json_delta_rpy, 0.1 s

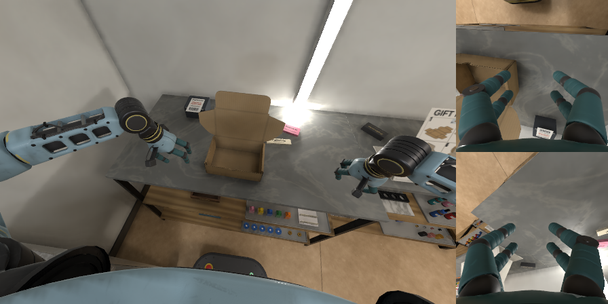R 429 -372 133, 27 -20 -94, 57 82 -1, 50, tips 18 -33 131, 19 33 131, -19 33 131, -19 -33 131. L 441 234 146, 17 -21 -96, 3 98 -20, 64, tips 19 40 131, 19 -41 131, -19 -40 131, -19 40 131. Base. Head 7 53. Camera 127 14 617, 60 7 -80, 12 -99 0

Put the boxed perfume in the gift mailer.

{"right": {"position": {"x": -0.2, "y": -0.7, "z": -0.2}}, "left": {"position": {"x": -0.2, "y": -0.7, "z": 0.3}, "grip": 0.58}, "base": {"forward": -0.7, "left": -18.2, "turn_left": 2.5}}
